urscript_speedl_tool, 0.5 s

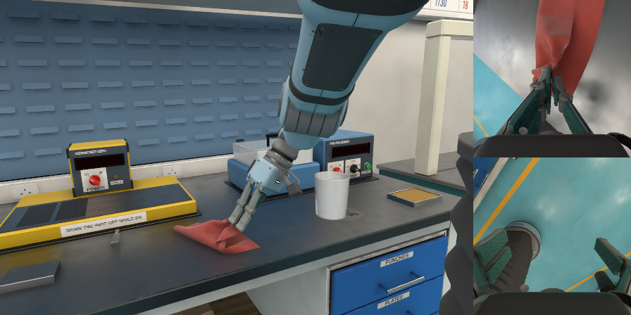R 834 95 411, 0 100 0, 93 0 -37, 120. L -2 284 640, -56 82 -11, 52 45 73, 2. Camera 339, -1 21 98, 100 4 0

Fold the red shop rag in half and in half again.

speedl(in_tool([0.000, 0.000, 0.000, 0.00, 0.00, 0.00]), a=5) # right
rq_move(0) # right
speedl(in_tool([0.000, 0.003, -0.001, 0.00, 0.00, 0.01]), a=5) # left
rq_move(252) # left
